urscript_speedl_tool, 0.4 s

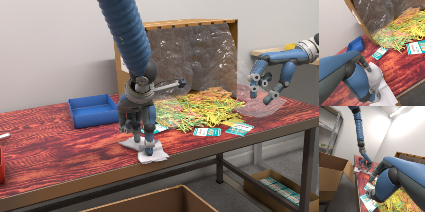R 349 327 1154, -46 87 -18, -88 -47 1, 15, tips 26 46 198, 38 103 200, 3 70 120, -19 65 106. L -84 446 1053, 0 100 0, 38 0 -93, 61, tips 28 -16 198, 27 -135 199, 11 -70 118, -19 -65 105. Camera 473, -2 29 96, 100 6 0

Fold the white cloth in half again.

speedl(in_tool([0.000, 0.000, 0.000, 0.00, 0.00, 0.00]), a=5) # right
rq_move(230) # right
set_thumb([0.000, 0.000, 0.000]) # right
set_index([0.000, 0.000, 0.000]) # right
set_middle([0.000, 0.000, 0.000]) # right
set_ring([0.000, 0.000, 0.000]) # right
speedl(in_tool([0.000, 0.003, 0.000, 0.00, 0.00, 0.00]), a=5) # left
rq_move(154) # left
set_thumb([0.000, 0.000, 0.000]) # left
set_index([0.000, 0.000, 0.000]) # left
set_middle([0.000, 0.000, 0.000]) # left
set_ring([0.000, 0.000, 0.000]) # left
